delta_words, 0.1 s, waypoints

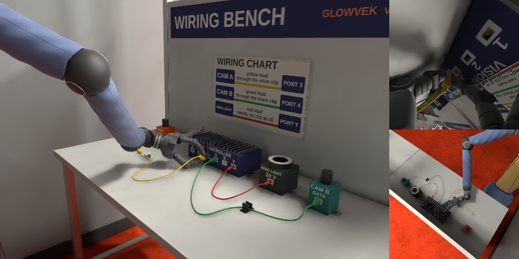R 28 473 1244, 94 34 8, 22 -76 62, 68, tips 0 -26 174, 15 127 155, -15 3 176. Base. Camera 518, 0 28 96, 100 -1 0

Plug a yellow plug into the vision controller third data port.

R left 10 up 5 near 7 tipaway 0 close 15t500510499i500501500m500497497 B500500500
